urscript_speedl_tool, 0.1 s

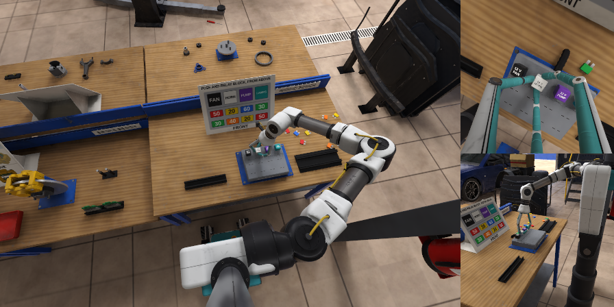R 142 1056 490, -20 98 4, 97 19 14, 21, tips 0 -12 198, 18 7 198, -18 8 198. Base. Camera 1136, 0 91 41, 100 0 0

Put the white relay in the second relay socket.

speedl(in_tool([0.007, -0.002, -0.026, 0.00, 0.00, 0.00]), a=5)
rq_move(246)
set_thumb([0.000, 0.000, 0.000])
set_index([0.000, 0.000, 0.000])
set_middle([0.000, 0.000, 0.000])
set_base([0.000, 0.000, 0.00])
